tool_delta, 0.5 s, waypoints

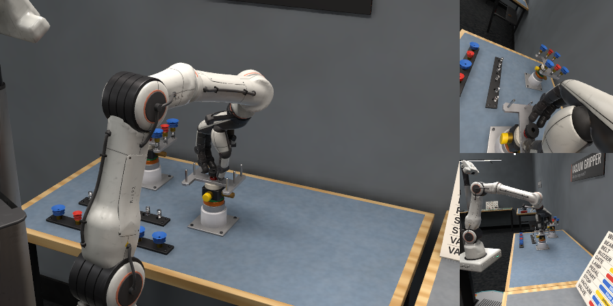R -30 749 1576, 1 100 0, -56 0 83, 33, tips 22 39 176, 34 94 178, 9 94 178, -14 57 94, -30 55 84. Camera 917, 1 41 91, 100 -1 0

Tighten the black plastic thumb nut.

R501498500500501500492t500504500i500496500m500496500r500500500l500500500
